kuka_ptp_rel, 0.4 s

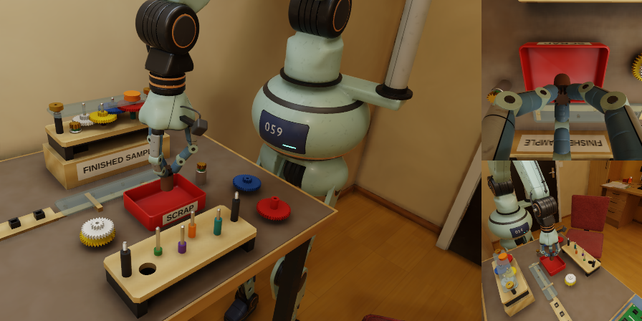R joints 2 34 107 0 33 37, 472 -19 93, -1 -1 -100, 78 -63 0, 11, tips 0 -13 146, 13 7 146, -11 7 146. Torso joints 305. Base. Camera 902 434 452, -73 -49 -48, -60 80 10

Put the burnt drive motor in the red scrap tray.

PTP_REL {A1 0.16, A2 3.87, A3 0.39, A4 0.89, A5 -4.91, A6 -0.94}
GRIP(0.0)
